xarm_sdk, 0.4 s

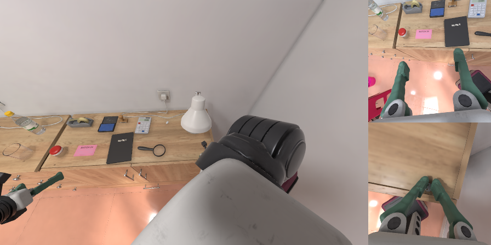R 193 -356 19, 35 -35 -87, -71 -70 0, 7. L 533 227 297, 61 -31 -73, -47 -88 -2, 100. Camera 98 -54 777, 39 -43 -81, -74 -67 0
right.set_servo_cartesian([192.7, -356.4, 19.0, -179.7, -29.4, -45.4])
right.set_gripper_position(61)
left.set_servo_cartesian([532.7, 227.0, 297.1, -178.5, -43.0, -29.0])
left.set_gripper_position(850)

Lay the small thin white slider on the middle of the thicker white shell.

right.set_servo_cartesian([187.4, -351.8, 17.0, -179.9, -29.0, -45.4])
right.set_gripper_position(73)
left.set_servo_cartesian([533.0, 227.0, 296.9, -178.5, -43.0, -29.0])
